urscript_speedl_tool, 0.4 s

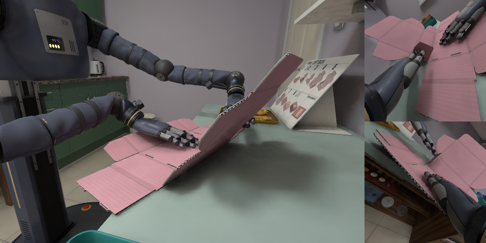R -41 253 520, 31 95 -8, 92 -32 -25, 30, tips 58 103 74, 27 143 98, 6 153 102, -17 144 99, -40 122 85. L 174 200 601, -5 97 -25, 14 25 96, 33, tips 56 -104 75, 32 -146 93, -6 -157 97, -18 -145 98, -39 -121 88. Base. Camera 1011, 0 27 96, 100 -1 0

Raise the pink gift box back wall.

speedl(in_tool([0.000, 0.000, 0.000, 0.00, 0.00, 0.00]), a=5) # right
rq_move(217) # right
set_thumb([-0.007, 0.001, -0.001]) # right
set_index([0.000, 0.005, -0.008]) # right
set_middle([-0.004, 0.000, 0.001]) # right
set_ring([-0.002, 0.005, -0.008]) # right
set_little([0.000, 0.000, 0.000]) # right
speedl(in_tool([0.009, 0.003, 0.002, 0.11, -0.23, 0.05]), a=5) # left
rq_move(178) # left
set_thumb([0.000, 0.000, 0.000]) # left
set_index([-0.009, 0.005, 0.007]) # left
set_middle([0.013, 0.010, 0.006]) # left
set_ring([0.000, 0.000, 0.000]) # left
set_little([0.000, 0.000, 0.000]) # left
set_base([0.000, 0.000, 0.000])
